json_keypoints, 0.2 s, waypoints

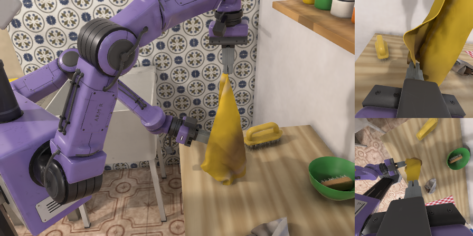R 525 -333 385, 3 2 -100, 52 -85 0, 2. L 523 -286 125, 51 -79 -34, -84 -54 1, 2. Camera -105 -764 684, 60 62 -51, 68 -73 -8
{"right": {"points": [520.9, -335.0, 505.1, 519.2, -323.5, 385.2, 530.6, -342.0, 385.2]}, "left": {"points": [462.0, -191.0, 166.6, 513.7, -291.8, 125.6, 532.1, -279.9, 125.3]}}

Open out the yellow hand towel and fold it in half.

{"right": {"points": [522.0, -351.1, 500.3, 518.4, -339.5, 380.3, 534.1, -358.9, 380.5]}, "left": {"points": [480.0, -172.2, 193.2, 514.6, -282.9, 160.7, 533.0, -275.2, 160.4]}}
